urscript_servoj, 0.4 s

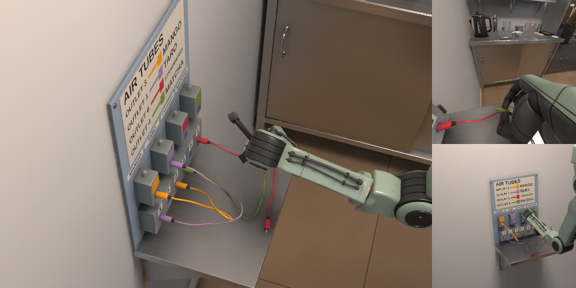R joints -7 20 90 -41 -105 127, 645 -84 87, 48 -14 -86, -51 -85 -15, 0, tips 20 42 128, 26 67 131, 8 54 75, -14 52 67. Torso joints 730. Camera 421 879 1291, 20 -61 -77, -94 -33 1
servoj([-0.1232, 0.3409, 1.5726, -0.7087, -1.8308, 2.2204])
rq_move(255)
set_thumb([0.020, 0.042, 0.128])
set_index([0.026, 0.067, 0.131])
set_middle([0.008, 0.054, 0.075])
set_ring([-0.014, 0.052, 0.067])
set_torso([0.730])

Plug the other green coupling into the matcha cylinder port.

servoj([0.0082, 0.3922, 1.7248, -0.4870, -1.7350, 1.7108])
set_thumb([0.026, 0.065, 0.115])
set_index([0.029, 0.045, 0.116])
set_ring([-0.014, 0.052, 0.066])
